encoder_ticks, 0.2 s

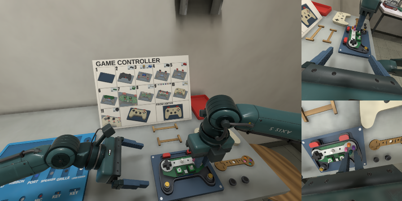R joints 76 48 -80 127 -98 95 -113, 347 -159 47, 0 0 -100, 18 -98 0, 15. L joints 44 57 -65 132 80 -36 -20, 337 29 63, 14 -85 -50, -99 -16 0, 110. Torso joints 257. Base. Head 0 36. Camera 117 0 451, 81 0 -58, 0 -100 0
2912,2599,1136,3497,935,3129,766,15,2544,2698,1306,3554,2954,1639,1816,110,257,0,0,2048,2048,2452

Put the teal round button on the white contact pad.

2917,2598,1140,3498,942,3133,767,14,2544,2698,1306,3554,2954,1639,1816,110,257,0,0,2048,2048,2452
